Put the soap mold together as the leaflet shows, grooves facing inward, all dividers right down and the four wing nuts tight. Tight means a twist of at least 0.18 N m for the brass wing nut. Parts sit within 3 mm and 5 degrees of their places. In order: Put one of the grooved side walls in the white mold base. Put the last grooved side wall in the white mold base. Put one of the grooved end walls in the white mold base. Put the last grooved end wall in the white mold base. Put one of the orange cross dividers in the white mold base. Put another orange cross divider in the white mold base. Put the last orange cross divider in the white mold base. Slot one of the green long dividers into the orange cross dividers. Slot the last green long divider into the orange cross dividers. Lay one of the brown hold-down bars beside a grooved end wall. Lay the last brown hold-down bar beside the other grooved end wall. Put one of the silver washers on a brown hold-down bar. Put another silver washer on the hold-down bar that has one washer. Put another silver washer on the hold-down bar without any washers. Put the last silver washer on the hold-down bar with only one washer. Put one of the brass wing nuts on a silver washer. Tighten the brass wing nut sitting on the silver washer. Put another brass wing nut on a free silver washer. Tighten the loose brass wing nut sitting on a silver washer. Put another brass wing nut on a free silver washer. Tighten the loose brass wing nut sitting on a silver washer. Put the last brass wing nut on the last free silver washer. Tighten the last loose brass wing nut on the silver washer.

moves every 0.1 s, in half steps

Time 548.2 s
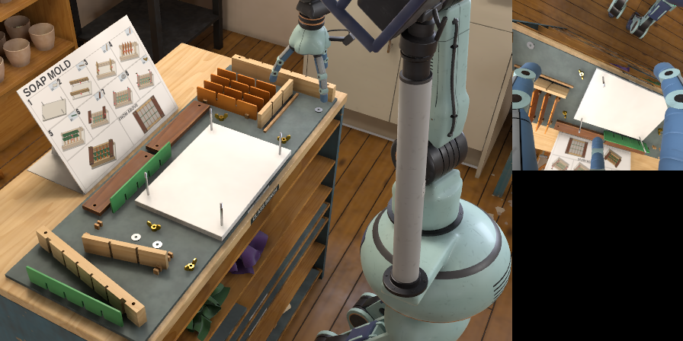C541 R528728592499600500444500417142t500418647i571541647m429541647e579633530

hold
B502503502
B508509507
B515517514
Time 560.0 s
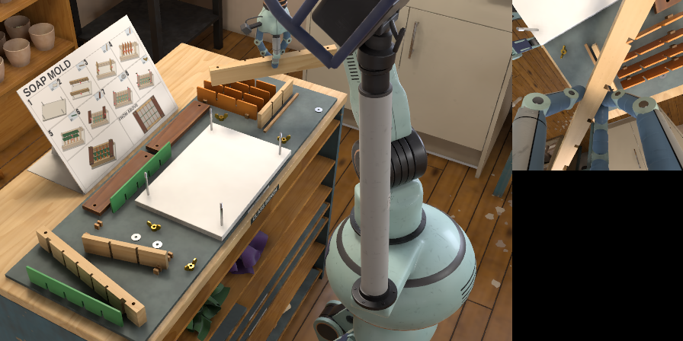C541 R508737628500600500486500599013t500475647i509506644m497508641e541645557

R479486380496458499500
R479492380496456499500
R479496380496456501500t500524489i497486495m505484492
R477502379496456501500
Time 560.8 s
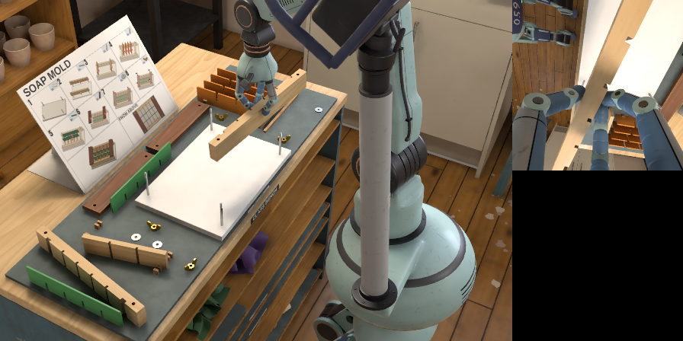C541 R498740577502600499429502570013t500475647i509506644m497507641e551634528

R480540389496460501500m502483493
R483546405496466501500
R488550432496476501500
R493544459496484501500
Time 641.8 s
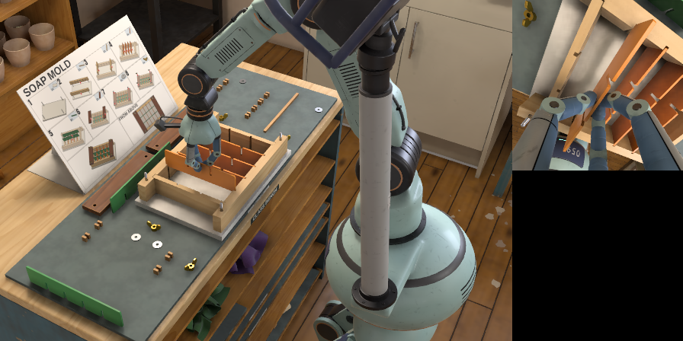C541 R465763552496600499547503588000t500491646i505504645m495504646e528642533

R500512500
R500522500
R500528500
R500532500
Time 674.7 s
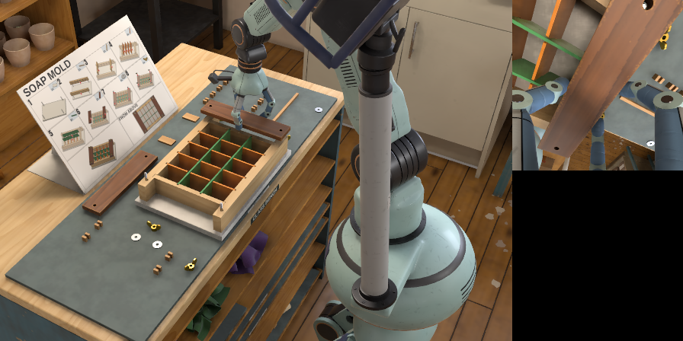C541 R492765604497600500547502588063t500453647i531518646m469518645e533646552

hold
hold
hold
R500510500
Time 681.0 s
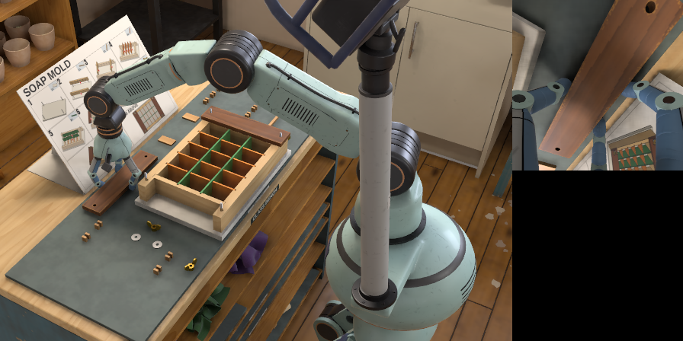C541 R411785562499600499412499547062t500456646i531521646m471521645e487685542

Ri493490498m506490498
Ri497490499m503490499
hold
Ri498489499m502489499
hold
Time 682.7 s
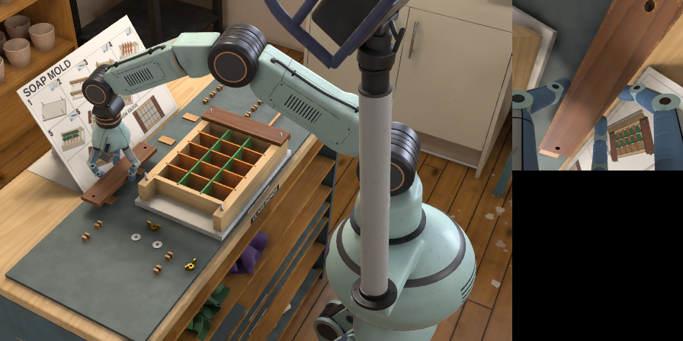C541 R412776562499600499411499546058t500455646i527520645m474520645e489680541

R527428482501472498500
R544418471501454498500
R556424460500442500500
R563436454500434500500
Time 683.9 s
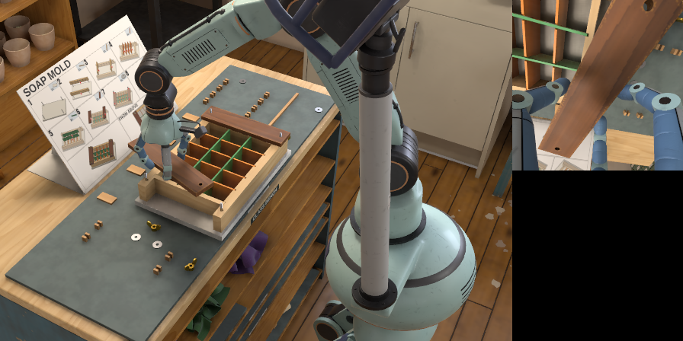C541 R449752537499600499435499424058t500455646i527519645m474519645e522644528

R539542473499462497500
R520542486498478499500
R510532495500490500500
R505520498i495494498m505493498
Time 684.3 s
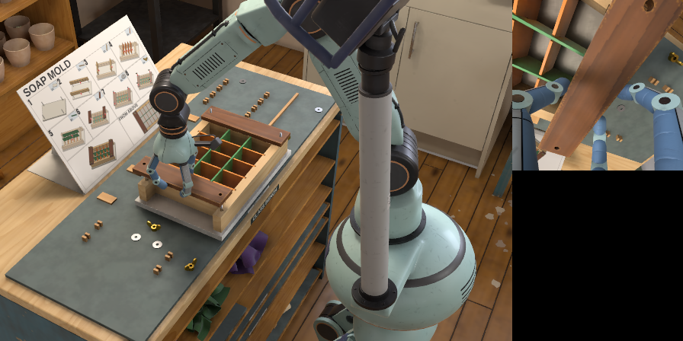C541 R455761533500600499452499412058t500454646i527519645m474519645e522644527

R501512498
R500506500
hold
R500500500
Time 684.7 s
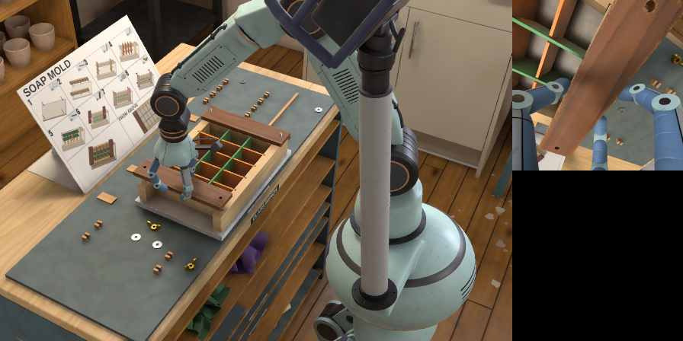C541 R455763533500600499452499412057t500455646i526520645m474520645e521645527

R500500500i497492498
hold
R500498500500498500500
hold
R502498501502498501500
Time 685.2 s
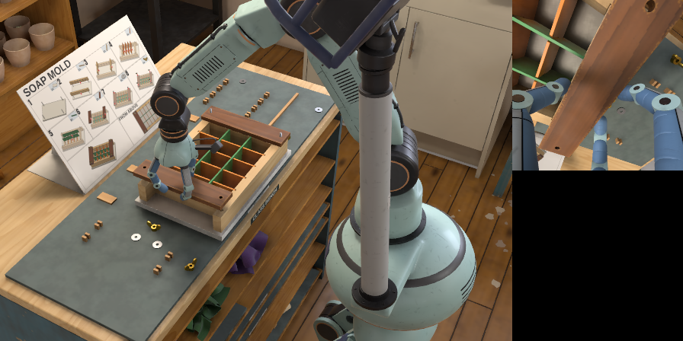C541 R455762533500600499453499412057t500455646i526520645m474520645e521645527

hold
R500500500
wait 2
R500502500
R500506500i497491499m504491498
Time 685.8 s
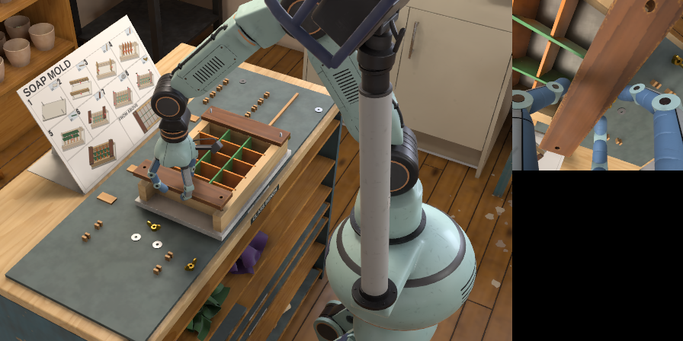C541 R455763533499600500453500412057t500455646i526520645m474520645e521645527

R500508500
R500508500
R502510501
R502508501
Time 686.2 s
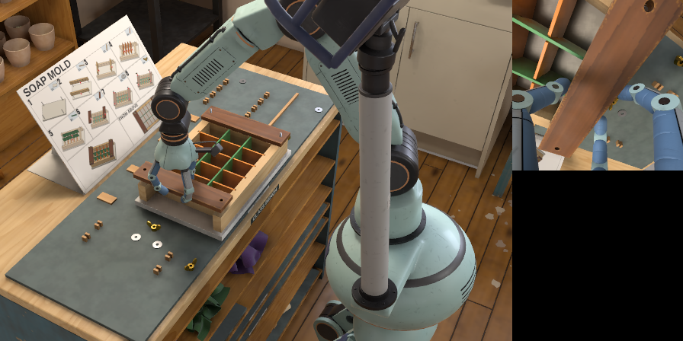C541 R455764533499600500453500412057t500455646i526520645m474520645e520645527

R500504500
hold
hold
R500512500
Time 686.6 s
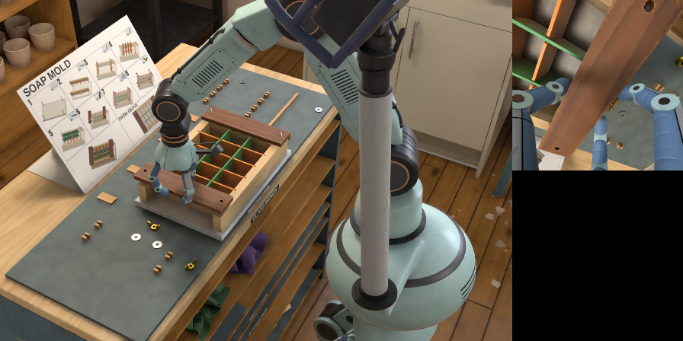C541 R455765533499600500453500412057t500455646i526520645m474520645e520646527

R500522500
R499520502
R499512502
hold
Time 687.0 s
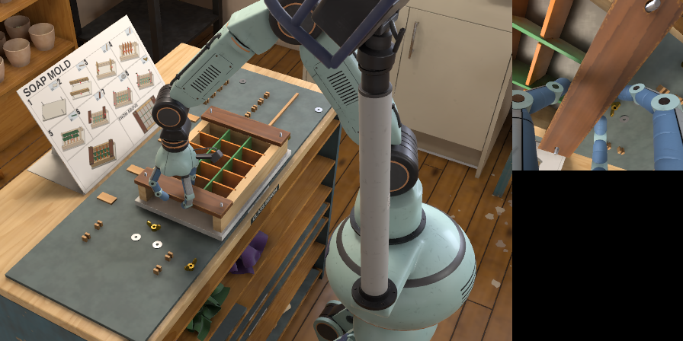C541 R455769533500600500453500412057t500455646i526520645m474520645e517647527

Ri497490498m503490498
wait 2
R500500500t500508499i499495499m502495499
Rt500501500i500500501m501500500
Rt500498500i502501500m498501500
Rt500496500i504502500m496502500
Rt500490500i516507500m484507501
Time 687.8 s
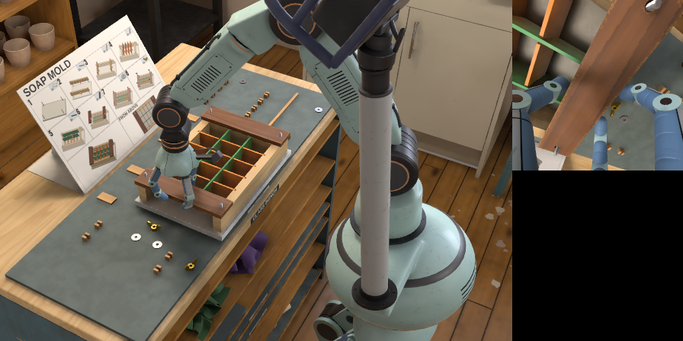C541 R455769533499600500453500412064t500451647i529522646m472522645e517647527

Ri519507500m482506501
Rt500497500i513504501m487504501
Rt500504500i505500500m495500500
R500490500
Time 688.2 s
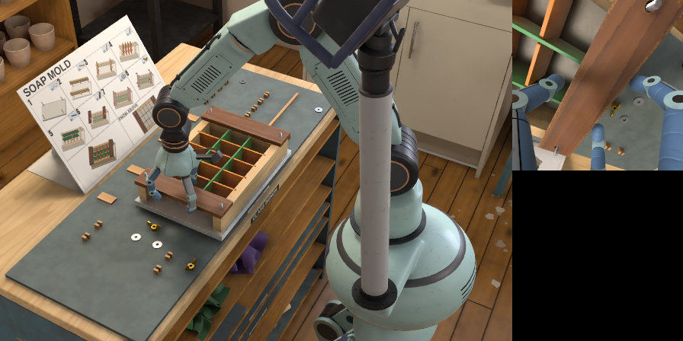C541 R455769533499600500453500412088t500446647i544527646m457526646e517647527

R500472500i500499500m499499500
R500462500
R501460498499502497500
R500474500
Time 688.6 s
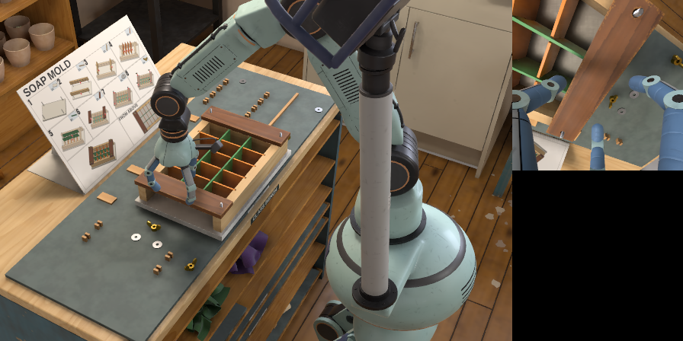C541 R455761533500600500453500412086t500449647i544526646m456525646e521645527

R500494500
R500506500
hold
R500502500
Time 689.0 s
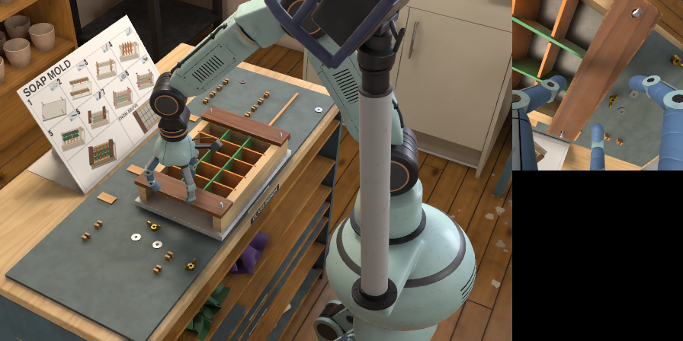C541 R455762533500600499452500412086t500449647i544526646m456525646e521645527

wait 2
Rt500499501i501500501m498501501
Rt500491502i508504502m492505502
Rt500481502i517510502m483510502
Rt500477500i521512500m478513500
Rt500482499i519511498m481511498
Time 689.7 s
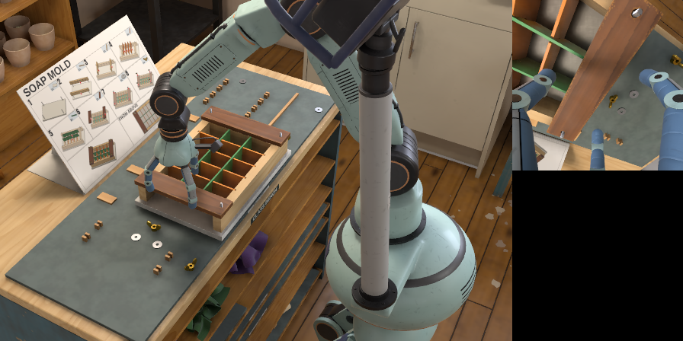C541 R455762533500600499452500412114t500435649i556533649m444532649e521645527

Rt500489498i511506498
Rt500492498
hold
Rt500499500
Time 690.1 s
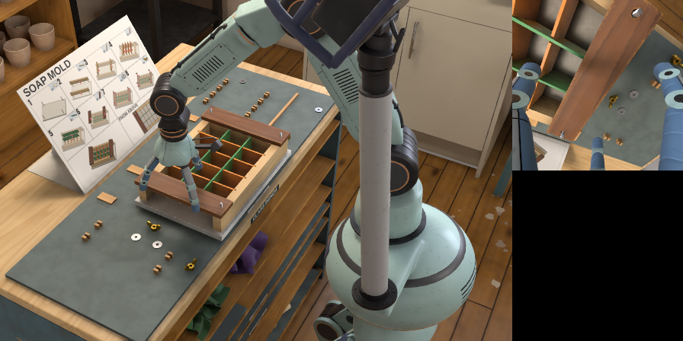C541 R455762533500600499452500412142t500417646i571541647m429541647e521645527

Rt500514500i490494500m510494500
Rt500513500
Rt500510499i491495499m509495499
Rt500506499i491495499m508495499
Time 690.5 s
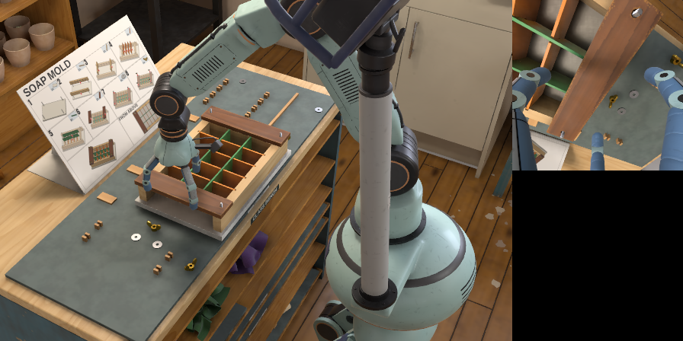C541 R455762533500600499452500412124t500430647i560535647m439535647e521645527

Rt500506500i490495500m509495500
Rt500506500i490494500m510494500
Rt500506500i490494500m510494500
Rt500507500i490494500m510494500
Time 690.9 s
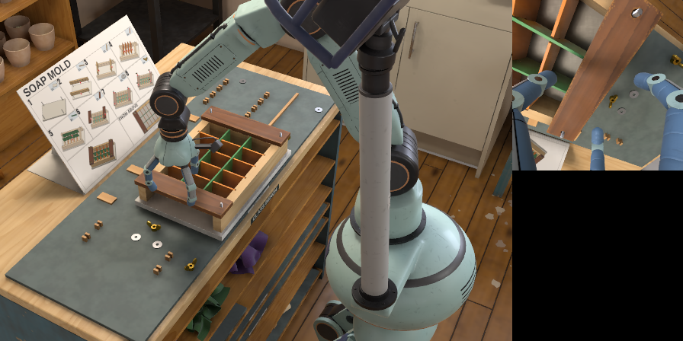C541 R455762533500600499452500412101t500438647i549528647m451528647e521645527

Rt500508500i490494500m510494500
Rt500508500i490494496m510494497
Rt500508500i490494492m510494493
Rt500509500i488493487m510494489
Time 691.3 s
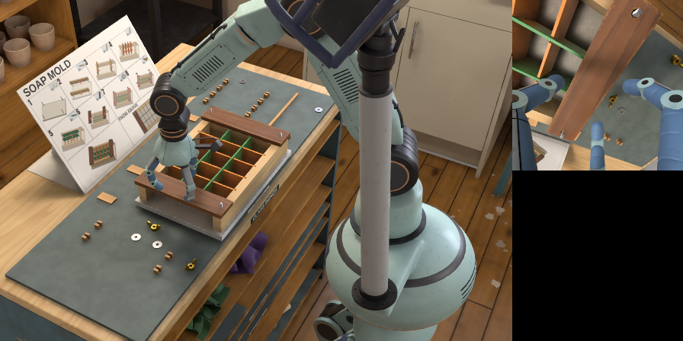C541 R455762533500600499452500412074t500448647i535520643m464521644e521645527

Rt500510498i490494490m511494489
Rt500512493i490495494m510495493
Rt500512489i493496498m509495497
Rt500512489i495497499m503498499
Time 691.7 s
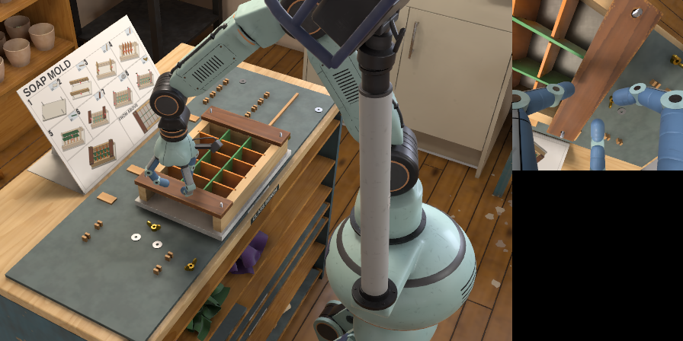C541 R455762533500600499452500412045t500463640i523514633m476514633e521645527

Rt500510493m504498500
Rt500508497m502499500
Rt500506499
Rt500498502i498499499m503498499
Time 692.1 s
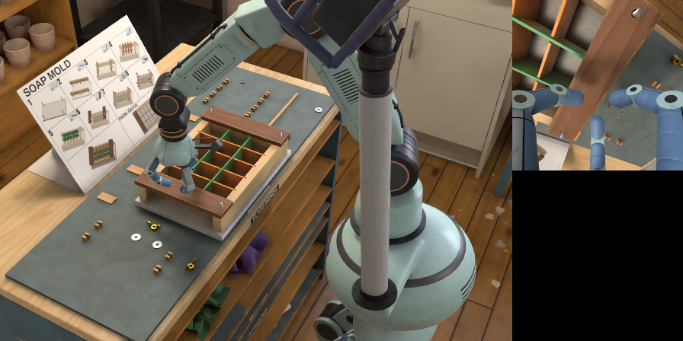C541 R455762533500600499452500412033t500474633i521512632m479512633e521645527

Rt500499500i491495495m509495495
Rt500503499i500500501m500500499
R494498498500494500500i502501502m497501501
R488494492500488500500
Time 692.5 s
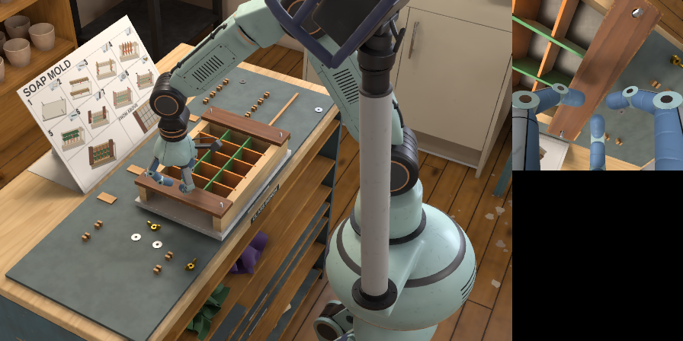C541 R455762533500600499454500411028t500476633i518511632m482510631e521645527

R474500483500472500500t500501500
R456512470500452500500
R440528460500434500500m500501500
R432540453500426500500
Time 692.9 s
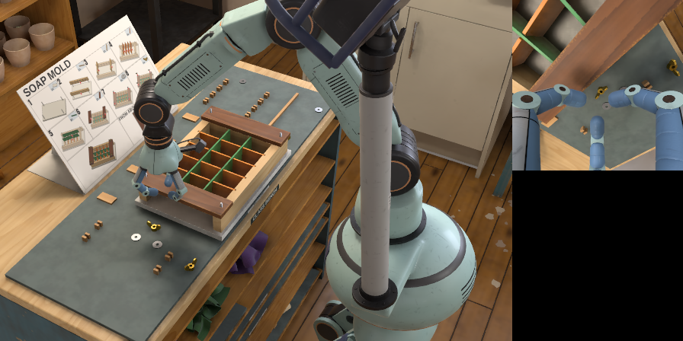C541 R446764527501600500486500401030t500477633i520511633m480511632e514649525

R432550453499426502500
R437558457499428502500
R451558466499444502500
R467548478499464502500
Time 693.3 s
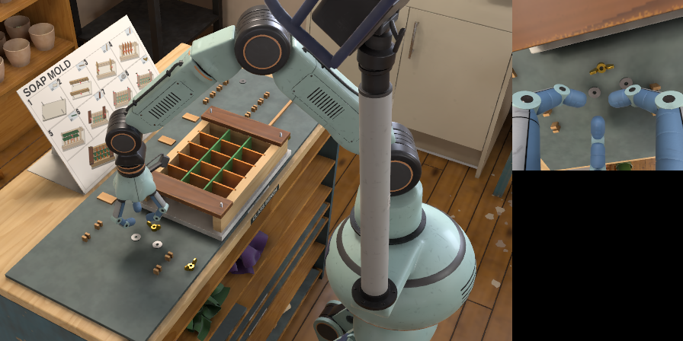C541 R432776518501600500536500407030t500477633i520511633m480512632e500661521

R485534488499482502500
R495520496499494502500
R498510499499498502500
R500504500
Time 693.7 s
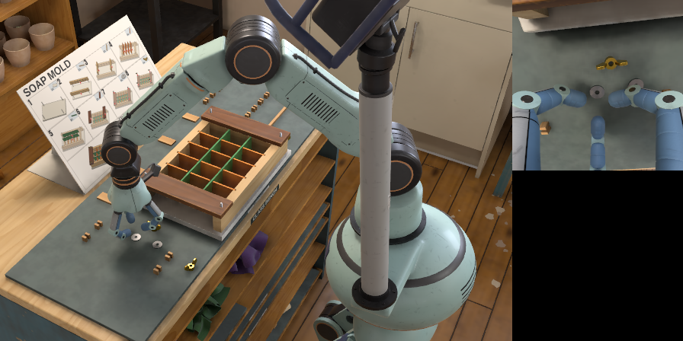C541 R430781516501600500544500410030t500477633i520511633m480512632e497664520

hold
hold
R500510500
R500522500
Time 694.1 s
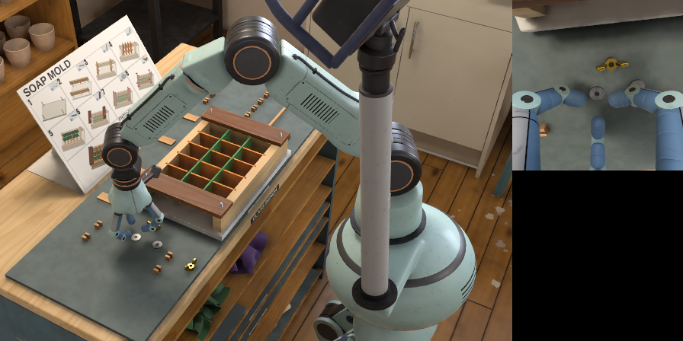C541 R430783516500600500544500410030t500477633i520511633m480512632e496665520

R500530500
R500530500
R500524500
R500516500
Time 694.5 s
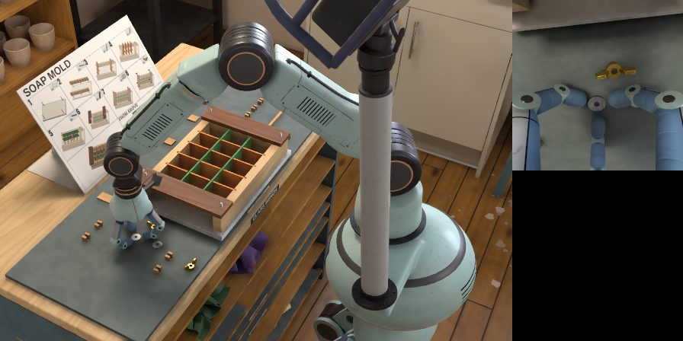C541 R430788516500600500544500410030t500477633i520511633m480512632e494668520

R500508500
hold
hold
Rt500505500i496497500m504497500
hold
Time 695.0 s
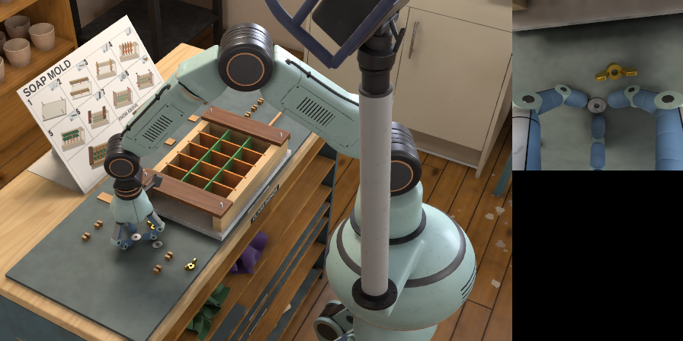C541 R430789516500600500544500410026t500479633i518510633m482511632e493668520

Ri496498500
Rt500503500i495498500m504498500
Rt500503500i496498500m504498500
Rt500504500i496498500m504498500
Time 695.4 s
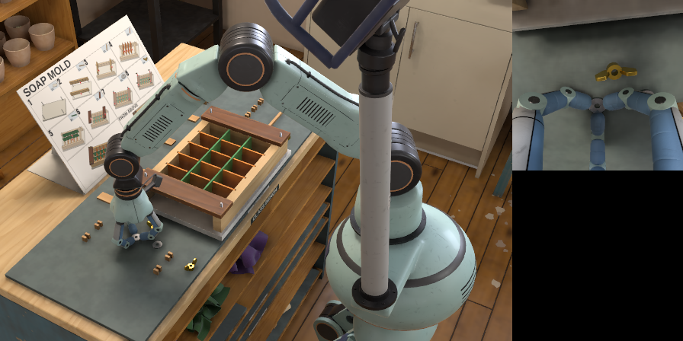C541 R430789516500600500544500410017t500483633i514508633m485508632e493668520

Rt500501500i498499500m500500501
R500500500t500501499i497498498m502499498
R500496500t500502497i495497496m505497496
R500488500t500502498
R498482499t500503498i495497497
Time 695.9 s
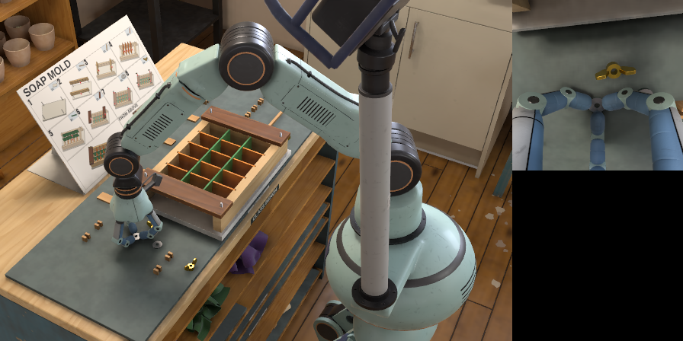C541 R430788516500600500544500410016t500483632i513507632m486508632e494667520

R500480500m505497498
R500478500
R500480500
hold
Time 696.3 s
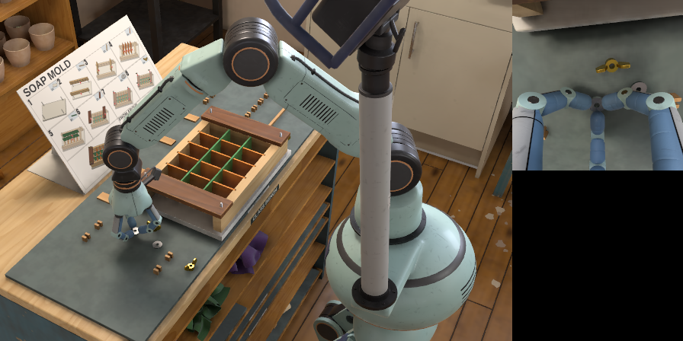C541 R430783516500600500544500410015t500483632i513507633m486508633e496665520

hold
hold
R500486511
R502468524
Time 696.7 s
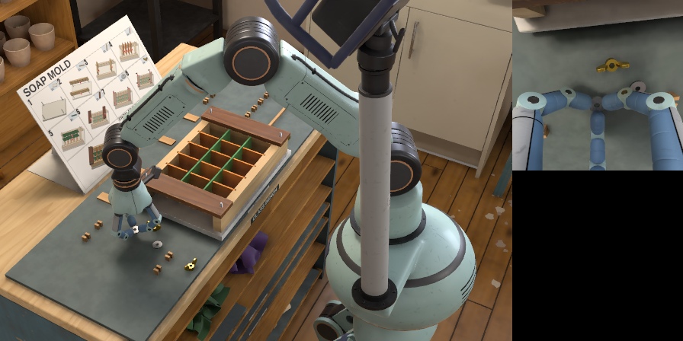C541 R430782517500600500544500410015t500483632i513507633m486508633e497664521

R505444546
R505424563
R507414577
R509418584501500498500
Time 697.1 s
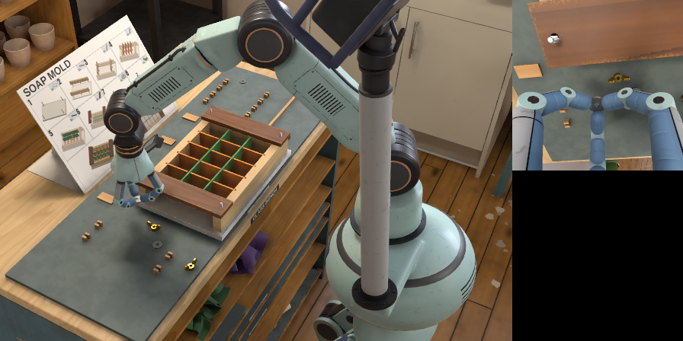C541 R431769527500600500544500410015t500483632i513507633m486508633e504657526

R507438583
R505462576
R504498556
R503526535
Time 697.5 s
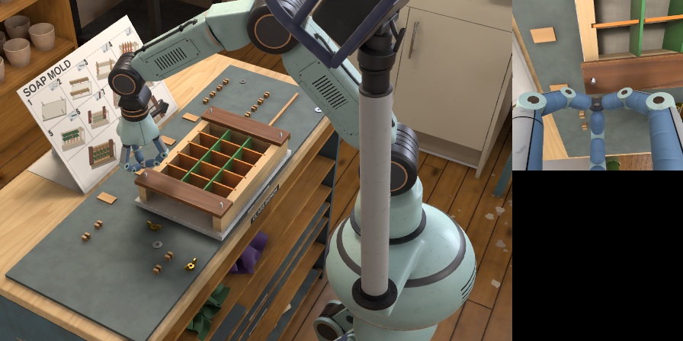C541 R433758545500600500544500410015t500483632i513507633m486508633e508655532

R502534518
R501528504
R500520500
R500512500t500503499i495498497m505496496
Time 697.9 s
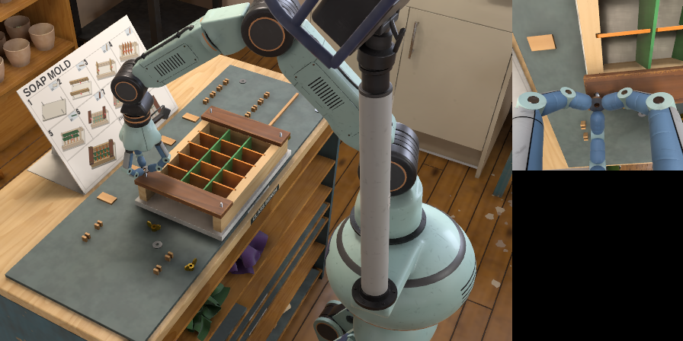C541 R433764548501600500544500410015t500483632i513507633m486508633e505658533

R500506500
hold
hold
hold
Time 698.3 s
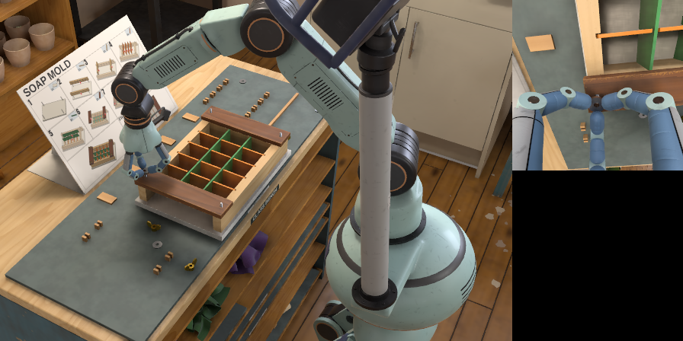C541 R433765548501600500544500410015t500483633i513507633m486507633e505658533

R500504500
R501508498
R501512498
R500512500
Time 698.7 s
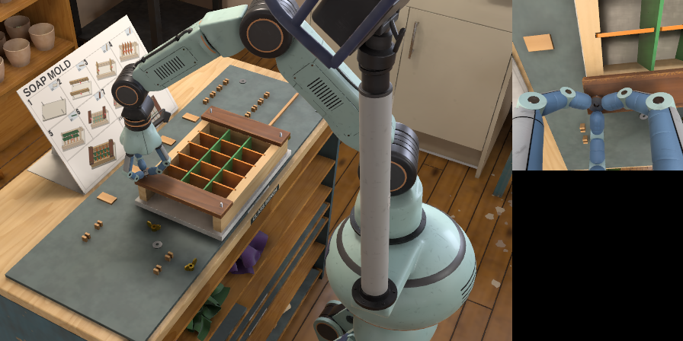C541 R433766547501600500544500410015t500483633i513507633m486507632e504658533

R502510501
R502510501
R500506500
hold
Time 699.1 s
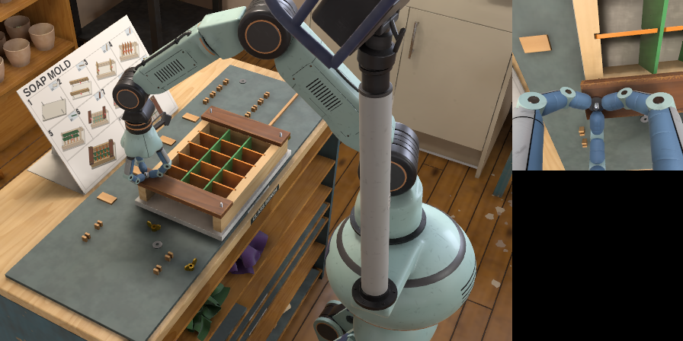C541 R433769548501600500544500410015t500483633i513507633m486507632e504659533

hold
Rt500502499i498499499m502499499
Rt500500499i499500500m501500500
Rt500498500i502501500m498501500
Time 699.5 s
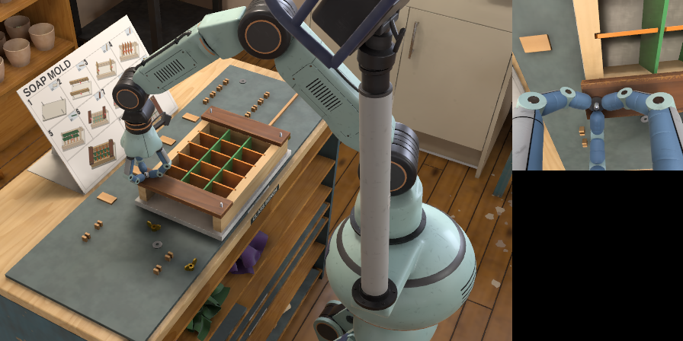C541 R433769547501600500544500410015t500483633i513507633m486507633e504659533

Rt500495500i504502500m496502500
Rt500493500i508504500m493504500
Rt500496500i506504500
Rt500498500
